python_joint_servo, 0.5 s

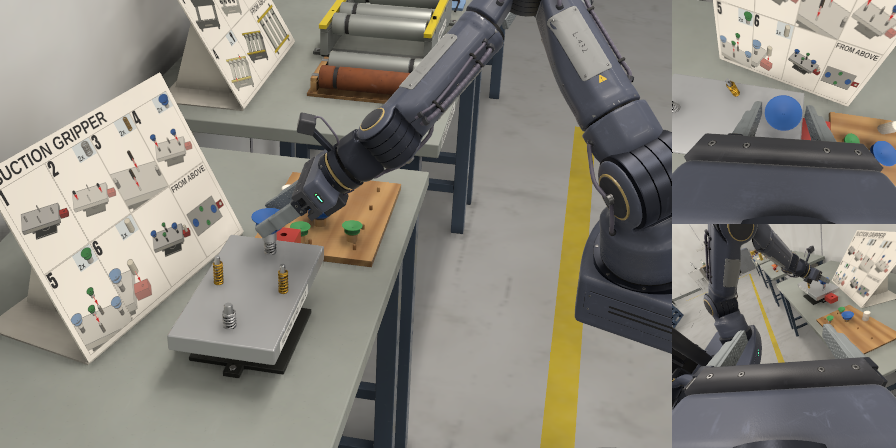R joints 18 17 4 102 48 89 68, 394 -135 320, -13 95 -27, 98 8 -20, 110. L joints -32 58 -83 112 126 35 80, 542 432 147, 69 34 -64, 44 -90 0, 62. Torso joints 524. Camera -351 1575 951, 49 -72 -49, -82 -57 1
right.servo_j([0.307, 0.305, 0.064, 1.781, 0.830, 1.560, 1.194])
right.gripper.move(0.110)
left.servo_j([-0.559, 1.011, -1.449, 1.962, 2.198, 0.616, 1.403])
left.gripper.move(0.062)
torso.move(0.524)

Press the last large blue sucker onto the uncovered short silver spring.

right.servo_j([0.307, 0.305, 0.064, 1.780, 0.830, 1.561, 1.195])
left.servo_j([-0.687, 0.919, -1.474, 1.971, 2.055, 0.539, 1.473])
